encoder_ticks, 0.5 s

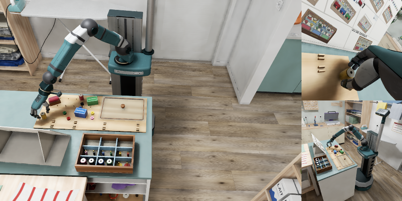R joints 40 39 90 14 0, 570 -413 50, 0 0 -100, 76 -65 0, 40, tips 15 19 125, 21 74 126, 4 75 125. Torso joints 588. Base. Camera 1401 212 1133, -68 0 -73, -5 100 6
2507,2492,3069,2210,2049,40,15,19,125,21,74,126,4,75,125,588,0,0,2048

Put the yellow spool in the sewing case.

2508,2492,3065,2214,2048,26,15,27,125,21,66,126,4,68,125,588,0,0,2048
